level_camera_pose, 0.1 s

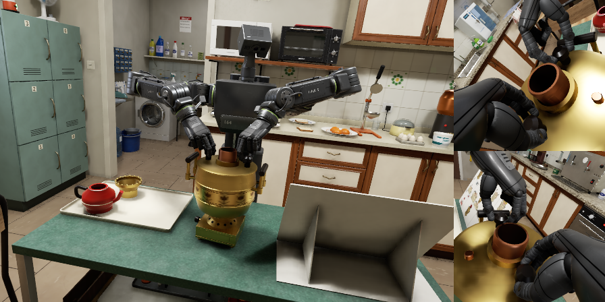R -35 253 831, 33 93 18, 47 0 -88, 20, tips 13 23 104, 20 55 105, 5 56 104, -8 36 47, -18 35 42. L 82 253 799, 0 100 0, 78 0 63, 19, tips 16 -23 104, 20 -53 105, 4 -57 106, -8 -35 47, -18 -35 43. Base. Camera 532, 2 29 96, 100 -8 0
R491563458533593518547500412020t500500500i500500500m500500500r500500500l500500500 L520563450500600500578500563019t500500500i500500500m500500500r500500500l500500500 B500500500

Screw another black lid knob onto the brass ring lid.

R491563458533593518547500412005t500515496i499494498m501493498 L520563450501600500546499589022t500502500i500498500l500501500
